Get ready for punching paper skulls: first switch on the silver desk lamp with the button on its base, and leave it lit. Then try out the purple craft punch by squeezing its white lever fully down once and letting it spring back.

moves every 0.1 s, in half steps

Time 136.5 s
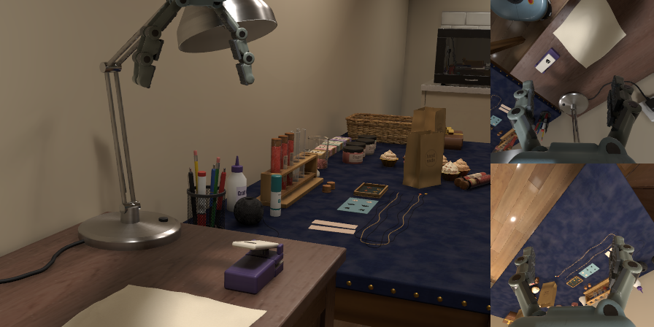C512 R631528556500600501407500462104e660497486 L485522440501600500408501462104e487438366

L500500500500500500460
L493502494498504501460
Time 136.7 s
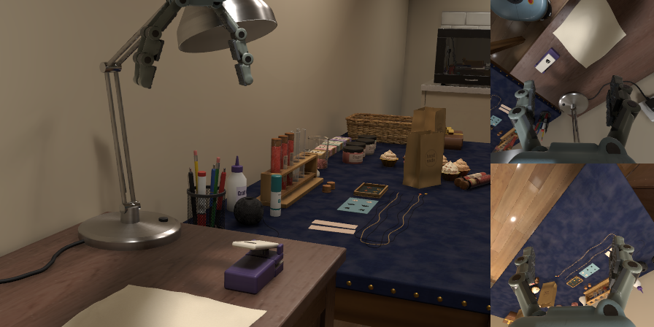C512 R631528556500600500407500462104e660497486 L485522440501600500408501462097e487439366

L480508484495510503460
L464514473493518504460
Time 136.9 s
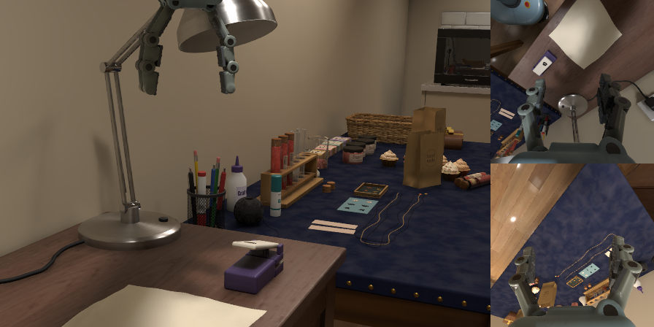C512 R631528556500600500407500462104e659497486 L482524438499600497406499466072e487438366

L453520467489524507460
L451526469490528512460
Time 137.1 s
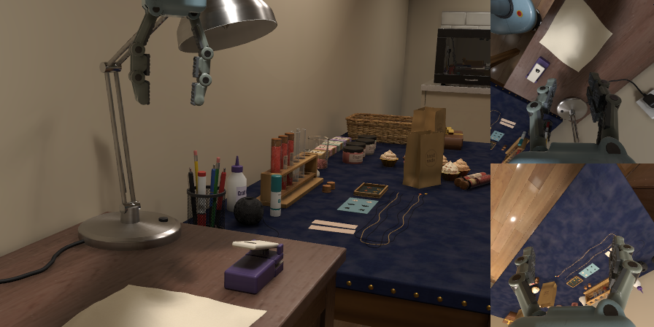C512 R631528556500600500408500462104e659497486 L477526435496600494403495476043e486436366

R501498498 L456530472493532515460
L462532480497534518465
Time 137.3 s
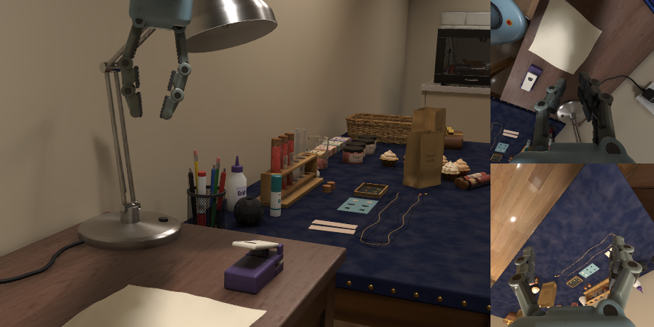C512 R631528556500600501408500462104e659497486 L472530432490599493401489488014e487439365

L468532488499534518500
L475530494501532519500
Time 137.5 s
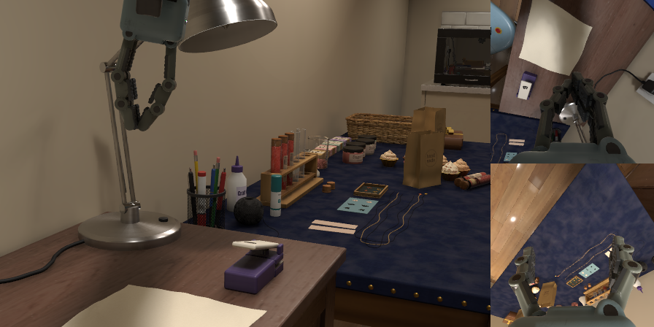C512 R631528556500600500408500462104e660497486 L469533431483598494402483500000e489443363

L481530501502532520500
L486530506504532520500
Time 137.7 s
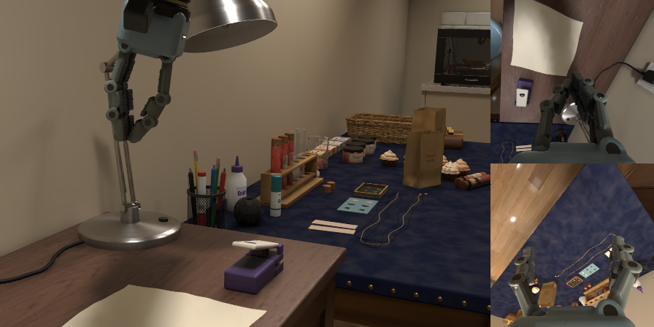C512 R631528556500600500408500462104e660497486 L467537431476597498404476512000e490447361

L489530509502532520500
L493528510502532520500
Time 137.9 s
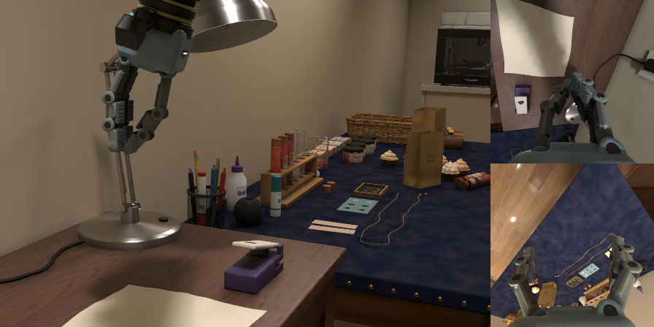C512 R631528556500600500408500462104e659497486 L466540432469595502407470523000e493453359

L496526513502532520500
L497526516502532521500
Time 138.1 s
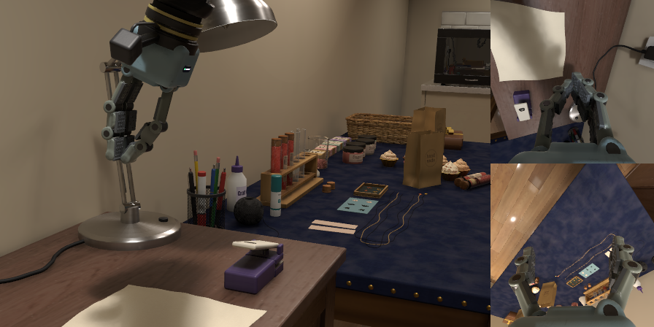C512 R631528556500600500408500462104e659497486 L465543433463593507413463533000e496458357

L499526518500532521500
L500524521500532521500
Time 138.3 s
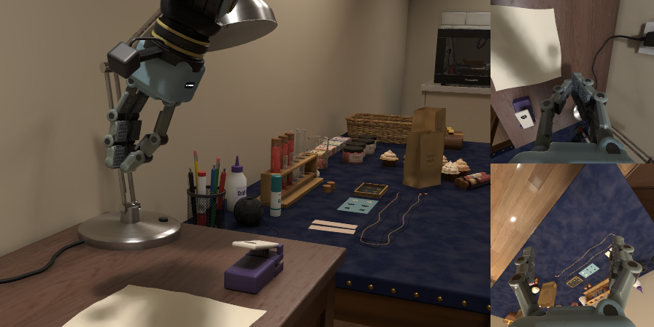C512 R631528556500600500408500462104e659497486 L465546435457590511421457543000e501465356

L504522522500532521500
L505522525498532520500
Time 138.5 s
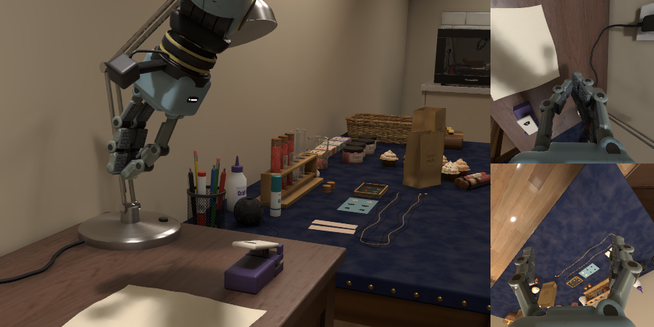C512 R631528556500600500408500462104e659497486 L465548438453587516430452553000e505471355

L505520526497530522500
L505520531497530522500
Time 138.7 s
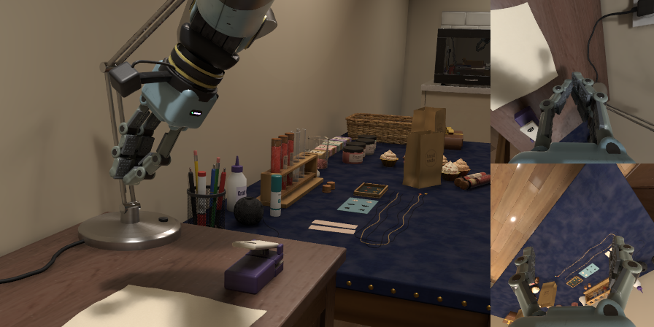C512 R631528556500600500408500462104e659497486 L465551441448583520440447560000e511478355

L507520533497530522500
L506520535496530522500
